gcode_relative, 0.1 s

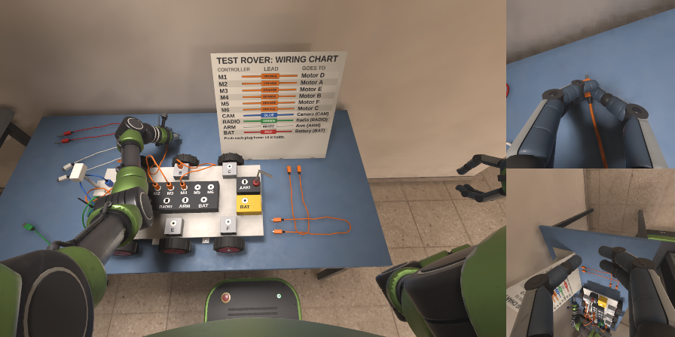R 375 -557 1086, 41 19 -89, -91 -5 -42, 24, tips 0 -22 145, 12 20 147, -12 20 146. L 758 337 827, 69 6 -72, -22 -93 -29, 0, tips 0 8 143, 12 2 142, -12 -14 147. Base. Head -1 60. Camera 101 -2 1647, 50 -1 -87, -3 -100 0

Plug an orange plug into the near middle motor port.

T1 G91 G1 X0.0 Y0.0 Z0.0 A0.0 B0.0 C0.0 S24.3
T2 G91 G1 X0.3 Y-0.2 Z7.4
